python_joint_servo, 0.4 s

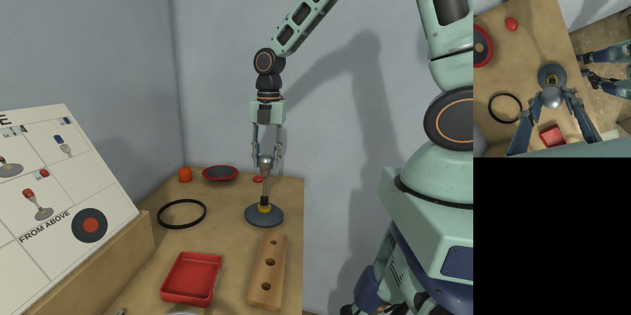R joints 25 16 4 121 -2 43 -103, 398 -152 201, 0 -1 -100, -99 13 0, 46. Torso joints 454. Base. Camera 315 494 455, 25 -90 -35, -97 -26 -1
arm.servo_j([0.444, 0.285, 0.064, 2.110, -0.037, 0.743, -1.795])
arm.gripper.move(0.046)
torso.move(0.454)
base.move(0.000, 0.000, 0.000)

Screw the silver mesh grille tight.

arm.servo_j([0.307, 0.286, -0.092, 2.114, 0.033, 0.736, -0.984])
arm.gripper.move(0.038)
